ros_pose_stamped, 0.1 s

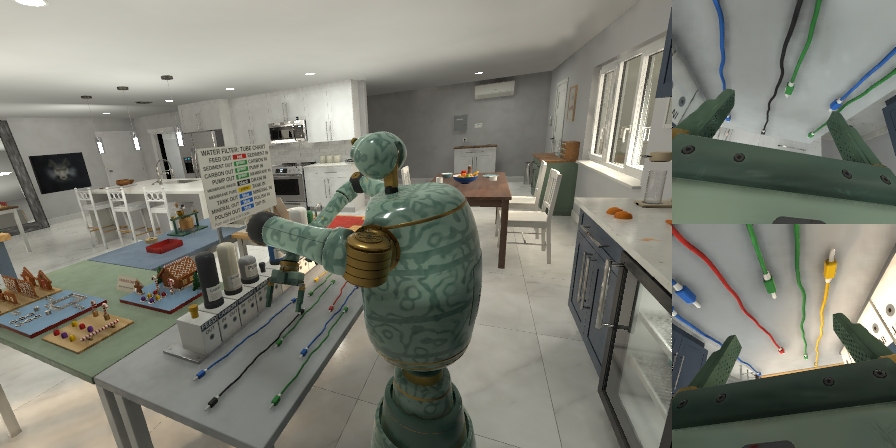R 469 -322 102, 2 -50 -87, 100 3 0, 109. L 458 59 102, -1 50 -87, -100 -3 0, 110. Base. Camera -157 841 654, 42 -86 -27, -90 -42 -8
right_pose: {position: {x: 0.4692, y: -0.3216, z: 0.1019}, orientation: {x: 0.673, y: 0.694, z: -0.179, w: 0.184}}
right_gripper: {position: 0.1093}
left_pose: {position: {x: 0.4580, y: 0.0587, z: 0.1022}, orientation: {x: -0.694, y: 0.671, z: 0.185, w: 0.182}}
left_gripper: {position: 0.1100}
base: {forward: 0.0000, left: 0.0000, turn_left: 0.000}

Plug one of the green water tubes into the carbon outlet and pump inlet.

right_pose: {position: {x: 0.4673, y: -0.3205, z: 0.0898}, orientation: {x: 0.672, y: 0.694, z: -0.179, w: 0.184}}
right_gripper: {position: 0.0764}
left_pose: {position: {x: 0.4549, y: 0.0695, z: 0.0906}, orientation: {x: -0.694, y: 0.671, z: 0.186, w: 0.181}}
left_gripper: {position: 0.0707}
base: {forward: 0.0002, left: 0.0000, turn_left: 0.000}
